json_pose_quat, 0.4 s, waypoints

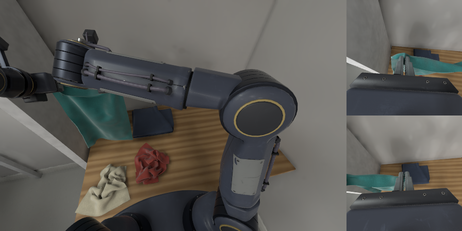R 488 116 1337, 77 0 -64, 1 -100 1, 4. L 486 294 1336, 76 1 -65, 1 -100 0, 4. Base. Head -12 48. Camera 52 -10 1602, 65 -14 -74, -21 -98 0
{"right": {"position": [0.488, 0.116, 1.337], "rotation": [0.001, 0.906, 0.005, 0.423], "gripper": 0.004}, "left": {"position": [0.486, 0.294, 1.336], "rotation": [0.001, -0.907, -0.003, -0.421], "gripper": 0.004}, "base": [0.000, 0.000, 0.000], "head": [-0.210, 0.838]}

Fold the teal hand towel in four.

{"right": {"position": [0.485, 0.112, 1.338], "rotation": [0.000, 0.906, 0.004, 0.424], "gripper": 0.006}, "left": {"position": [0.483, 0.290, 1.338], "rotation": [0.002, -0.906, -0.001, -0.422], "gripper": 0.003}, "base": [-0.046, -0.066, 0.002], "head": [-0.211, 0.840]}
